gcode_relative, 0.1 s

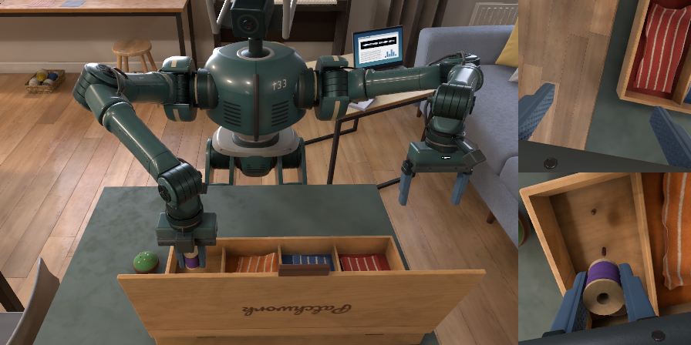R 535 -138 98, 0 0 -100, 0 100 0, 31. L 462 358 202, 17 0 -98, 0 -100 0, 100. Base. Camera 1060 -9 746, -79 1 -62, 2 100 0

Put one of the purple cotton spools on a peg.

T1 G91 G1 X0.1 Y-0.1 Z-3.1 A0.0 B0.0 C0.0 S0.0
